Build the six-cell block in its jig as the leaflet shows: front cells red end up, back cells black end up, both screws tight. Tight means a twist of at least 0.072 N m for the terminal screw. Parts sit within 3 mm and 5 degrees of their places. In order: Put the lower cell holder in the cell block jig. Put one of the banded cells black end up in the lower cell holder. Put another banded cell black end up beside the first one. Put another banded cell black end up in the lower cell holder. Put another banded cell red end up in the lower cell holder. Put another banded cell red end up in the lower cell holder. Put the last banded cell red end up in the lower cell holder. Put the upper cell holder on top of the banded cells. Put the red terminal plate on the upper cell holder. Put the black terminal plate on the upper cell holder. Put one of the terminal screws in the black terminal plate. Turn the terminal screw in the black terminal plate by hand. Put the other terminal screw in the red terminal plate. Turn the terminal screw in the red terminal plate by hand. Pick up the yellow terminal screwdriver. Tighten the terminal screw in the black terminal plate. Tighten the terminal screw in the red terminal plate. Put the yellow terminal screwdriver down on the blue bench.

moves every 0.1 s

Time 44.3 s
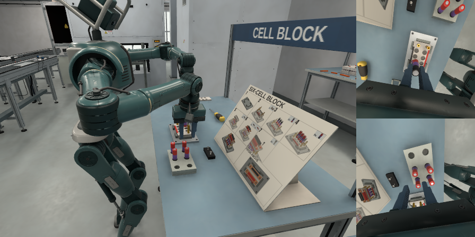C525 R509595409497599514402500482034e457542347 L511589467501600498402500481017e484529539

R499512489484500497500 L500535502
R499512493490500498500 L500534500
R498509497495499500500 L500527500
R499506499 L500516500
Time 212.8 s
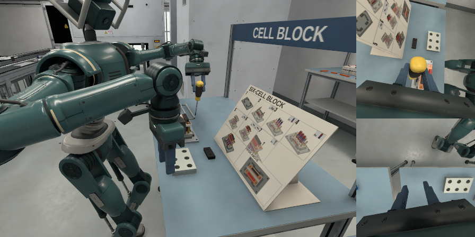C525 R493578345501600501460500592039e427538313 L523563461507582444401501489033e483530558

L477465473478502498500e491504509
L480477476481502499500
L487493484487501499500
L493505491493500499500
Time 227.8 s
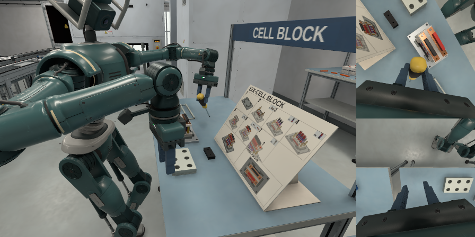C525 R493578345501600501460500592039e427538313 L531584475488598483418500558033e493531545

L529524526517482489500
L528524526517481490500
L527524527518481491500
L526524528519481493500
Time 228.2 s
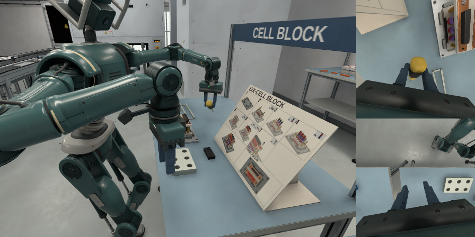C525 R493578345501600501460500592039e427538313 L542593485502600505406500535033e494530542

L525524527519481494500
L525525527519481496500
L524525527520482497500
L523524527520482499500
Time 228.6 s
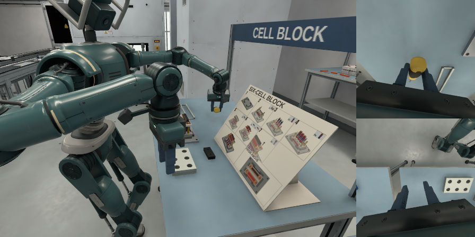C525 R493578345501600501460500592039e427538313 L554605500501592538400500504033e500534531

L522522525519482500500
L517521520515486500500
L511521514511490500500
L506520508506494500500
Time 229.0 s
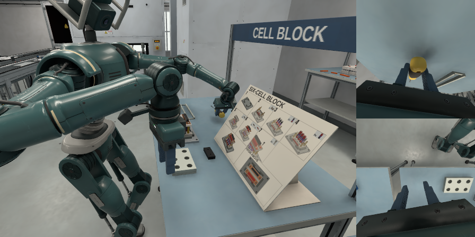C525 R493578345501600501460500592039e427538313 L561615508491583555401501483033e503543514

L502518503503498501500
L500513500
L500508499
L500504500
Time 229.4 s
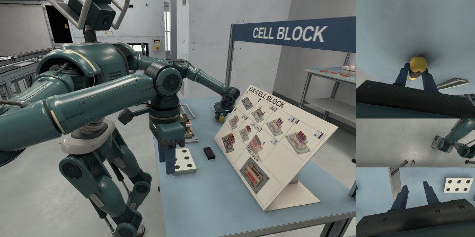C525 R493578345501600501460500592039e427538313 L561619508490582556401500483033e503548510

L499503500
L500502500
L500502500500500500515
hold
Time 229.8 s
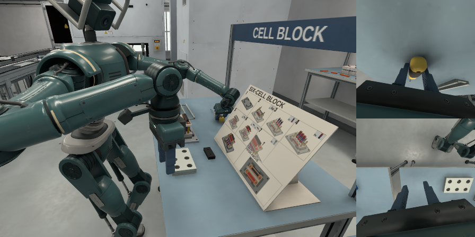C525 R493578345501600501460500592039e427538313 L561621508490582556401500483039e503548509

hold
hold
hold
hold
L500497500
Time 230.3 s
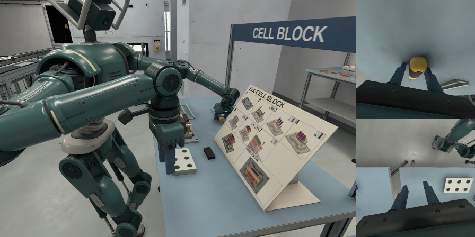C525 R493578345501600501460500592039e427538313 L561621508490582556401500483048e503548509

L500492500
L500484500
L500477500
L500469500
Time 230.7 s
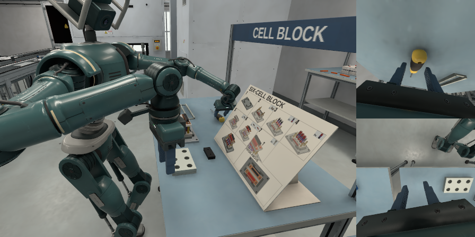C525 R493578345501600501460500592039e427538313 L561616508490582556401500483048e504544512

L499463499
L500460500
L500463500
L500473501
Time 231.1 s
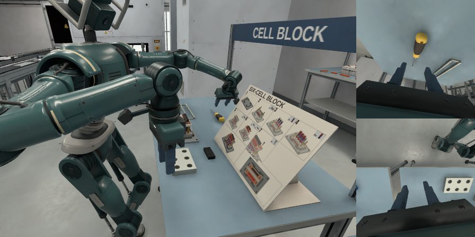C525 R493578345501600501460500592039e427538313 L561598508491582556401500483048e504535516

L500484500
L500493500
L500498500
hold
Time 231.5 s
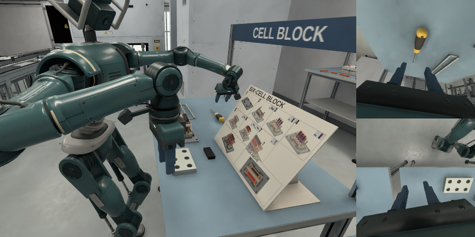C525 R493578345501600501460500592039e427538313 L561593508490582556401500483048e503532516

hold
hold
hold
hold
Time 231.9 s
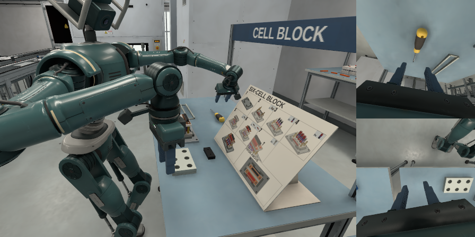C525 R493578345501600501460500592039e427538313 L561593508490582556401500483048e503532516

hold
hold
hold
hold
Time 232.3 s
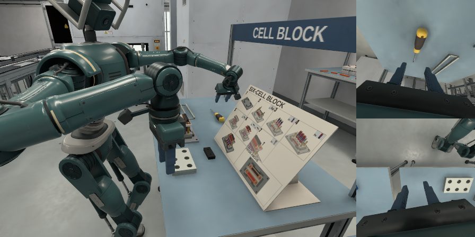C525 R493578345501600501460500592039e427538313 L561593508490582556401500483048e503532516

done
